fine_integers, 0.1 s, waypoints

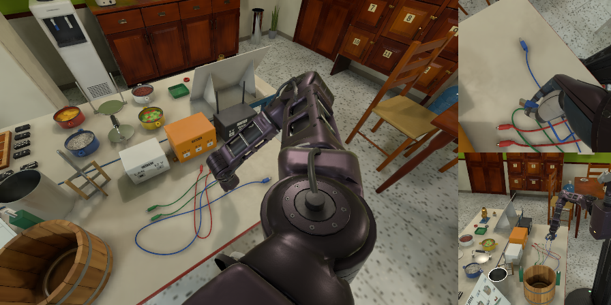R 349 -362 73, 67 -27 -69, -73 -9 -67, 2, tips 14 29 104, 13 49 105, 6 38 53, -9 35 47, -18 35 43. Base. Head -52 51. Camera 97 -63 687, 39 -50 -78, -79 -61 0
34887,-36209,7324,-18510,18774,-10323,228,1398,2879,10429,1316,4947,10518,564,3786,5255,-882,3529,4697,-1829,3490,4271,0,0,0,-9121,8871

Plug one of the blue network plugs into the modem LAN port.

38775,-33247,7568,-17877,15285,-10652,34,1500,4377,9924,1519,3445,9937,559,3732,5316,-903,3534,4682,-1791,3491,4261,13,13,4,-8966,8851
